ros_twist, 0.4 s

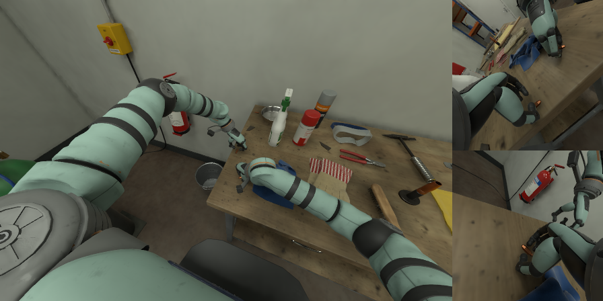R 424 104 151, 0 0 -100, 71 70 0, 10, tips 14 23 90, 15 56 92, 5 36 63. L 551 167 175, 0 0 -100, 3 100 0, 10, tips 15 -23 90, 14 -56 92, 5 -36 62. Base. Head 22 46. Camera 94 31 709, 61 26 -75, 37 -93 -2

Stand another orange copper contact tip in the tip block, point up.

right_twist: {linear: {x: 0.002, y: 0.002, z: -0.006}, angular: {x: 0.00, y: 0.00, z: 0.00}}
right_gripper: {position: 0.011}
right_thumb: {thumb_x: 0.001, thumb_y: 0.004, thumb_z: -0.002}
right_index: {index_x: 0.000, index_y: 0.000, index_z: 0.000}
right_middle: {middle_x: 0.000, middle_y: 0.000, middle_z: 0.000}
left_twist: {linear: {x: 0.000, y: 0.000, z: 0.000}, angular: {x: 0.00, y: 0.00, z: 0.00}}
left_gripper: {position: 0.010}
left_thumb: {thumb_x: 0.000, thumb_y: 0.000, thumb_z: 0.000}
left_index: {index_x: 0.000, index_y: 0.000, index_z: 0.000}
left_middle: {middle_x: 0.000, middle_y: 0.000, middle_z: 0.000}
cmd_vel: {linear: {x: 0.000, y: 0.000}, angular: {z: 0.000}}
head: {pan: 0.00, tilt: 0.00}
